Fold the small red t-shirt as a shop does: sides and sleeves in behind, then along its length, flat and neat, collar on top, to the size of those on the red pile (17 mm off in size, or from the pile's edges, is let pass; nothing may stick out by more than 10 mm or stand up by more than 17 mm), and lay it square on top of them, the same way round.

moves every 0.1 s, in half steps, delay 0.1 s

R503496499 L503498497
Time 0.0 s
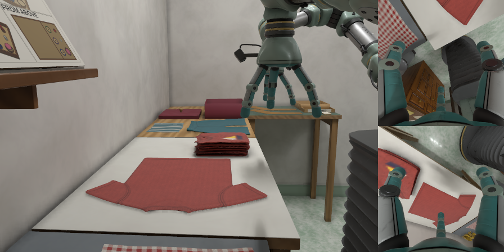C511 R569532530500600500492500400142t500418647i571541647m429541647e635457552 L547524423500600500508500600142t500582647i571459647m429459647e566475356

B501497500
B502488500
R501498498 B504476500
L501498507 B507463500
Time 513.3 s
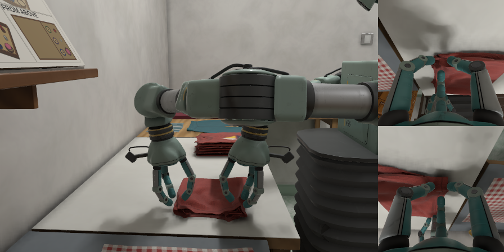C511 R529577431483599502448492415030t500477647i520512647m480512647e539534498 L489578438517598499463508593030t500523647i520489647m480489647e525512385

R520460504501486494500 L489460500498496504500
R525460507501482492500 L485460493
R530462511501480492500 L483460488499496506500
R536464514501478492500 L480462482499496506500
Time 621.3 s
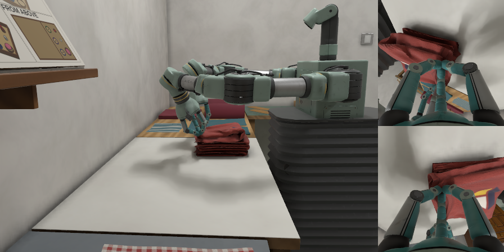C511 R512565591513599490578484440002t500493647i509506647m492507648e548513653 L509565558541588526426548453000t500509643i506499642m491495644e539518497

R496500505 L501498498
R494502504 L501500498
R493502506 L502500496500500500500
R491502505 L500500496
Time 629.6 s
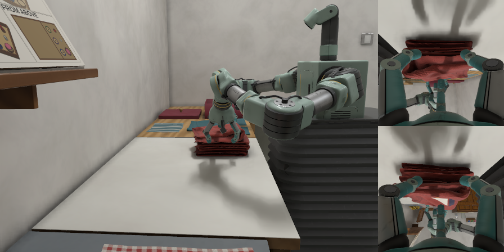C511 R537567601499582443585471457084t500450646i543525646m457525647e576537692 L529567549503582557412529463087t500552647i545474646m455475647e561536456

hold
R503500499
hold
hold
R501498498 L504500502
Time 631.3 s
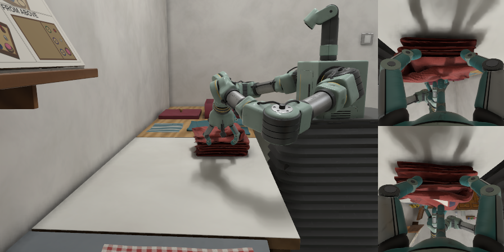C511 R537569598499581441585470457084t500450646i543525646m457525647e575539690 L529569553503580559412530463087t500552647i545474646m455475647e560539458

R500498489 L502494514500496500500
R500496489 L502492514500496500500
R500496489 L502492514500496500500
R502496490 L503492512500496500500
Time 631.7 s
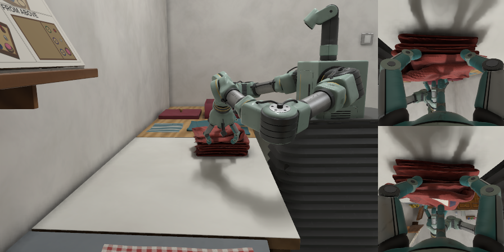C511 R537569597499581441585470457084t500450646i543525646m457525647e574539689 L529568555502581559413530461087t500552647i545474646m455475647e559538459

R502494490 L503492512500496500500
R501494492 L502494510499496502500
R501494492 L502494510499496502500
R501496494 L502494510500496500500
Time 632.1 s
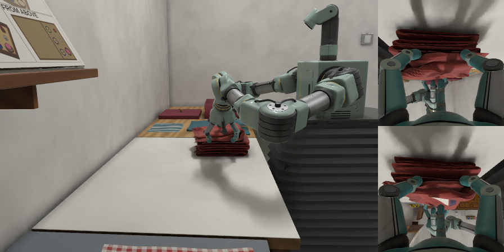C511 R537568595499581441585470457084t500450646i543525646m457525647e573539688 L529567557500581559414530459087t500552647i546474646m455475647e558538460

R501496494 L502494510
R502496495 L502496510
R502496495 L503496508500498500500
hold
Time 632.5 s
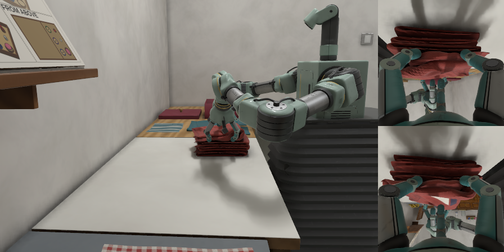C511 R537568595499581441585470457084t500450646i543525646m457525647e572539688 L530567558500581559414530458088t500552647i546475646m455475647e557537461

Li498499501
hold
hold
L502498501i499499500
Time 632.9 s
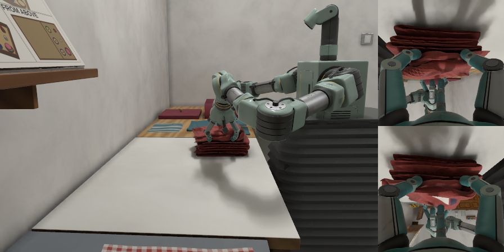C511 R537568594499581441585470457084t500450646i543525646m457525647e572539688 L530567558500581559414530458087t500552647i545474647m455475647e557537461

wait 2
Li501500500
hold
Rt500499501 Li501501500
R502498501502502501500 L502498496501500503500
R501498503 L501498494
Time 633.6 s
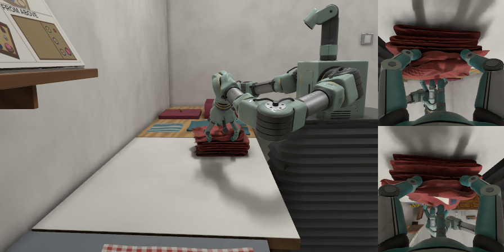C511 R537568594499581441585470457084t500450647i543525646m457525647e572539688 L530567559499581559414530458087t500552647i545474647m455475647e557537461

R501498507 L500500489
R502498510 L500500485
R503498512t500501499 L501500483500502500500
R503498512 L502500481
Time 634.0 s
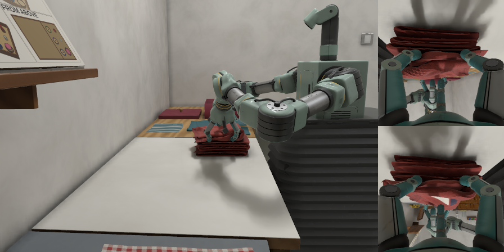C511 R537568595498581442585471456085t500449647i543525646m457525647e572539688 L529567557499581559414529458087t500552647i544474647m455475647e558537460

R503498512 L503498479500504500500
R502498514 L503498479
R504498515 L503498479
R504498515 L503498479499502502500
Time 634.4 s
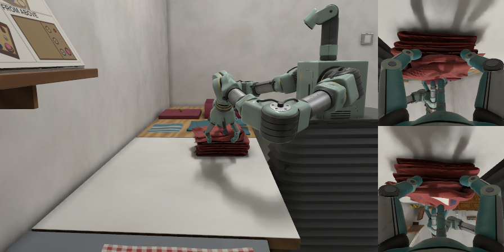C511 R537568597498581441585471456084t500450646i543525646m457525647e574539689 L530567554500581559414529459087t500552647i545474647m455475647e559537458

R502498514 L503498479
R503498512 L504498482500502500500
R502498510 L503498484500502500500
R503498508 L503498488
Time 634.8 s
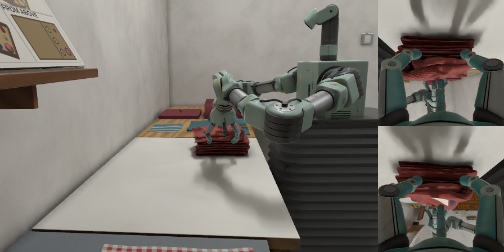C511 R537568600498581441585471456084t500450646i543525646m457525647e575538691 L530567551500581559413529460087t500552647i545474647m455475647e561537456

hold
hold
hold
hold
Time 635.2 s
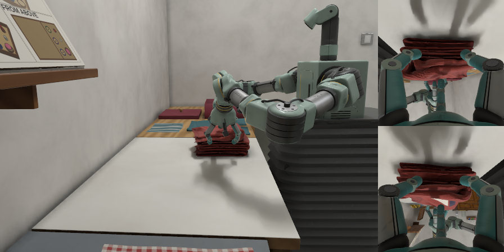C511 R537568600498581441585471456084t500450646i543525646m457525647e576538692 L530567550500581559413529460087t500552647i545474647m455475647e562537455

R499498502 L501498498
R497498501 L496498498 B498500500
R493498501 L491498500 B495500500
R487496501 L487496501 B493500500
R482496501 L482496501 B491500500
R475496502 L475496502 B488500500
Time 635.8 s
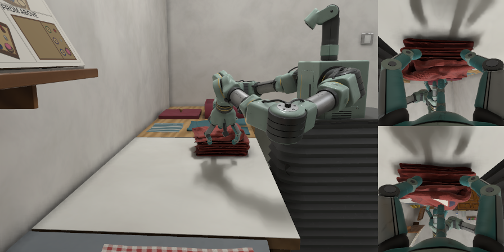C511 R538568601498581441585470456084t500450646i543525646m457525647e577538691 L530568550500581559413529460087t500552647i545474647m455475647e563537455

R469498501 L469498501 B486500500
R467496501 L466496502 B485500500
R462496501 L464496502 B484500500
R460498502 L459498504 B483500500
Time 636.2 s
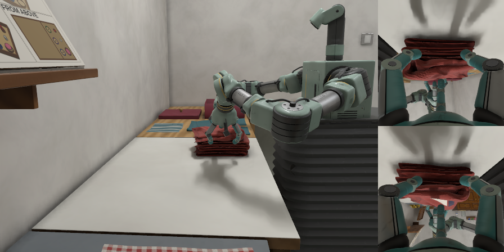C511 R538568601498581441585471456084t500450646i543525646m457525647e580538689 L531567550500581559413529460087t500552647i545474647m455475647e566537457

R460498502 L458498501 B483500500
R459498504 L457498503 B483500500
R457498503 L460498502 B484500500
R460498502 L462498503 B484500500
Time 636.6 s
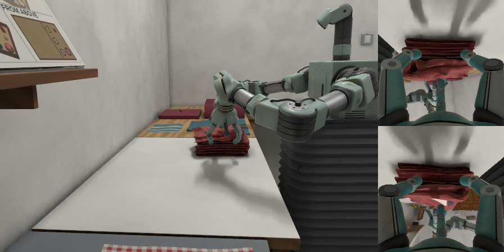C511 R539568601498581441585470456084t500450646i543525646m457525647e585538686 L531567550500581559413529461087t500552647i545474647m455475647e572537460

R462498501 L463498503 B485500500
R466498502 L466498502 B486500500
R471496500 L471496500 B489500500
R476498500 L475496502 B491500500
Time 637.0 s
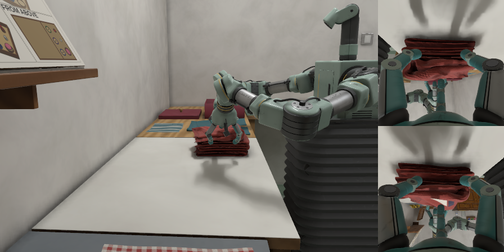C511 R538568601498581441585471456084t500450646i543525646m457525647e588538683 L531567550500581559413529461087t500552647i545474647m455475647e575537463

R480498500 L479498502 B493500500
R487498501 L487498501 B495500500
L494498499
hold
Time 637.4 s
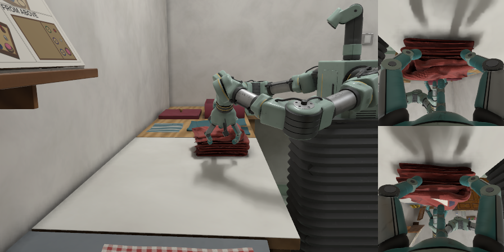C511 R538568600498581441585470456084t500450646i543525646m457525647e589538681 L530567550500581559413529460087t500552647i545474647m455475647e576537464

R500498500
hold
hold
hold
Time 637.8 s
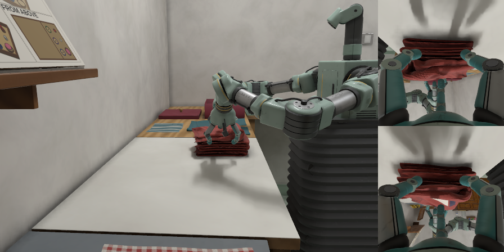C511 R537568600498581442585471456084t500450646i543525646m457525647e589538681 L530568550500581559413529460087t500552647i545474647m455475647e576537464

R506496501t500508500i493496500m507496500 L508496497t500493500i494503500m506503500
R512496503497502501500t500512500i490494500m510494500 L513496495502498501500t500488500i490506500m510506500
R515496505497504501500t500512500i490494500m510494500 L518496493504496500500t500488500i490506500m510506500
R520494504496506500500t500510500i490494500m510494500 L523494493t500488500i489506500m511506500
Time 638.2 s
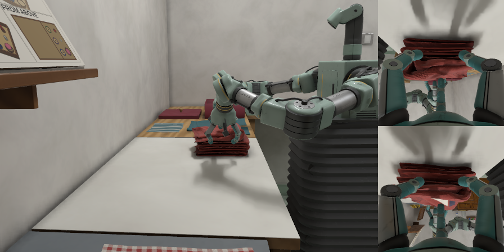C511 R538568601498581441585471456068t500459646i537521647m463521647e590538682 L531567549500581559413529460072t500543647i539478647m462478647e577537463

R524494506496508500500t500506499i492496498m508496498 L527492493504496500500t500496499i496502499m504502499
R524494504494508499500t500502500i498499500m503499500 L529492493504496500500t500489497i486508496m514508496
R526494505493508501500t500505499i494497498m506497498 L532492492506494501500t500498499i497502499m503502499
R529494504493508501500t500512497i486492496m514492495 L534494493507492499500t500490498i488507497m512507497
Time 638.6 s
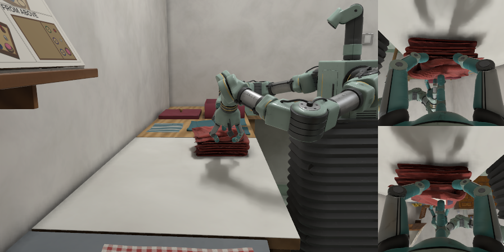C511 R541567601496580440583470454051t500466646i529517646m471517646e592539684 L534567548499579561414530459054t500535646i530483646m470483646e579537461

R531494503493510501500t500502500i497498500m504498500 L537494495507492499500t500502502i502498502m497498502
R533494499493510501500t500496501i504502502m496502502 L539492496507494499500t500496500i494503499m506503499
R533494499493510501500t500493502 L539492496508494501500t500504502i505497502m495497502
R532494497493510501500 L538492497508494501500
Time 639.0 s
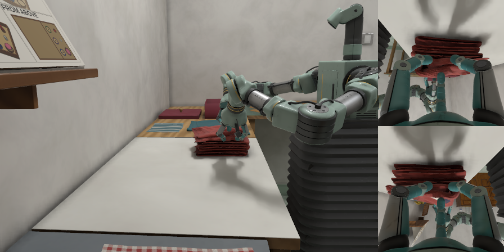C511 R545567602492577437581468451040t500470646i524514645m477514645e596540688 L539566548496577564416532457042t500530646i524486646m475486646e582539456

R532496497493510501500 L539492500508492501500
R533496495493508501500 L538492504506492501500
R532496492493508501500 L539492506506492501500
R531496490493508501500 L537492510504494500500
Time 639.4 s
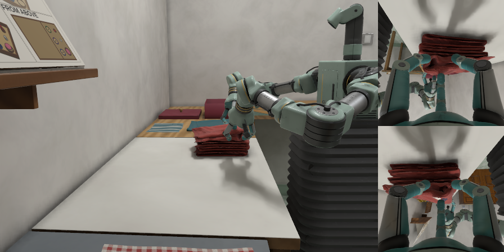C511 R549566601488575435579467448049t500467646i528516647m472516647e600541691 L544565548493574567417533455049t500533647i528484647m472484647e586540452

R527494488493508501500 L535492511506494501500
R525494487495508502500 L531492514504494500500
R525496487496508500500 L529494513504494500500
R524498486496506500500 L527494514504496500500
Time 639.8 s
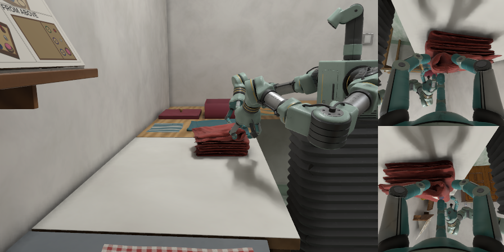C511 R553566600485572433577466446050t500467646i528516647m472516647e603542693 L549564549491572568419534453049t500533647i528484647m472484647e589540450

R521498487 L525494513504496500500
R516498489497504501500 L519494511
L514496508502498501500
R508498497
